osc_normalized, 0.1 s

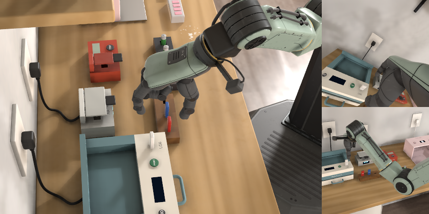R 686 -203 215, 5 -3 -100, 55 -83 5, 46, tips 20 11 149, 20 99 150, 8 52 89, -13 48 80. Camera 1218 156 1022, -52 -35 -78, -60 80 4

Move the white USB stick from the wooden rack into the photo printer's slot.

[-0.003, 0.005, 0.008, 0.000, 0.000, 0.000, 0.22, 0.000, 0.000, 0.000, 0.000, 0.000, 0.000, 0.000, 0.000, 0.000, 0.000, 0.000, 0.000]
